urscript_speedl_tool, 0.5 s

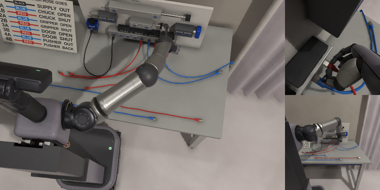R 114 1430 716, -31 84 45, 90 41 -15, 7, tips 14 25 90, 15 52 92, 6 38 53, -9 36 47. Base. Camera 2281, -2 95 30, 100 2 0

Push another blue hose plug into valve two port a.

speedl(in_tool([-0.013, -0.006, -0.020, -0.16, 0.27, -0.07]), a=5)
rq_move(214)
set_thumb([0.000, -0.002, 0.000])
set_index([-0.002, 0.011, 0.000])
set_middle([0.000, -0.002, 0.015])
set_ring([0.000, -0.005, 0.013])
set_base([0.000, 0.000, 0.000])
